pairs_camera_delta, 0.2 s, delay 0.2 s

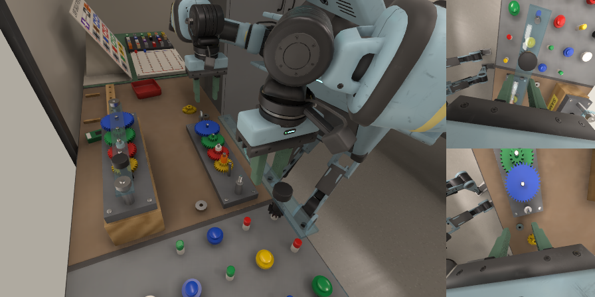R -52 -160 701, -5 75 66, -93 21 -31, 45. L 74 43 390, -5 75 66, -93 22 -31, 29. Base. Camera 458, 5 -75 -66

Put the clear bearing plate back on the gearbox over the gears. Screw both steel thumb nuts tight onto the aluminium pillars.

R: position x=-7 y=+12 z=+65 rotation rx=+0.2 ry=-0.1 rz=-0.6 grip=-5 | L: position x=-36 y=-59 z=+64 rotation rx=+0.2 ry=+0.0 rz=+0.1 grip=-11 | base forward=+0 left=+0 turn_left=+0.0
